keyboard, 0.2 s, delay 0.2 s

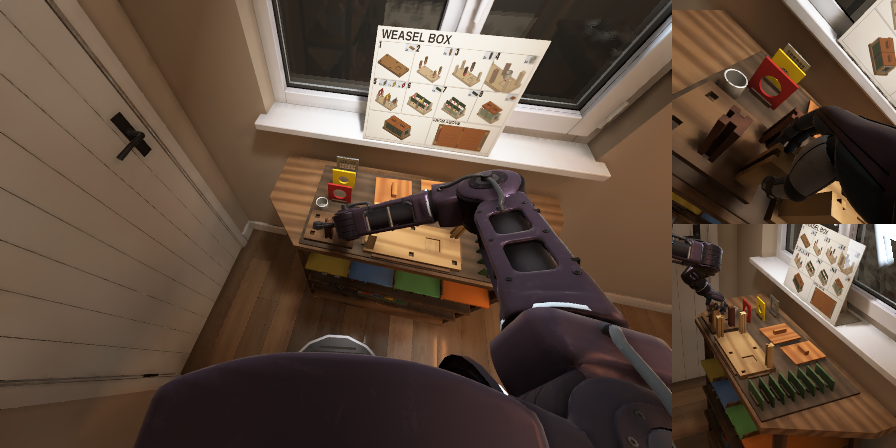R 37 615 366, 0 100 0, 23 0 97, 34, tips 13 16 104, 20 63 106, 5 63 106, -8 33 55, -18 33 50. Base. Head 3 58. Camera 722, 0 85 52, 100 0 0

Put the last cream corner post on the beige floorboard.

> x8 thumb 0 5 0 index 0 -7 0 middle 0 -6 0
